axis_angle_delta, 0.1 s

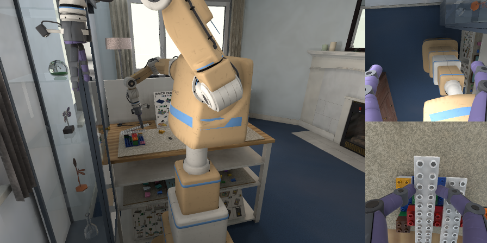R 226 -551 109, -17 -2 -98, -8 100 -1, 26, tips 0 -22 145, 0 20 146. L 397 182 545, 4 0 -100, 0 -100 0, 126, tips 0 75 146, 0 -74 147. Base. Camera 262 804 641, -22 -91 -35, -97 24 -1

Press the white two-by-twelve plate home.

right position: 0.1 0.0 0.0; gripper: 1.1; thumb: 0.0 1.6 -0.6; index: 0.0 -2.2 -0.9
base: 0.0 0.0 0.0
